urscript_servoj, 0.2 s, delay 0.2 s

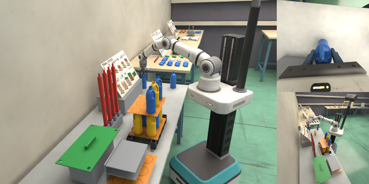R joints 83 70 53 0 56 -131, 149 -713 103, 0 0 -100, -75 66 0, 54. Torso joints 549. Base. Camera 1151 886 868, -45 -78 -43, -85 52 -5
servoj([1.4456, 1.2239, 0.9331, -0.0041, 0.9842, -2.2947])
rq_move(129)
set_torso([0.549])
set_base([0.000, 0.000, 0.0000])

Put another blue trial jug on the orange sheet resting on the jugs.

servoj([1.4458, 1.1775, 0.9530, -0.0039, 1.0102, -2.2950])
rq_move(138)
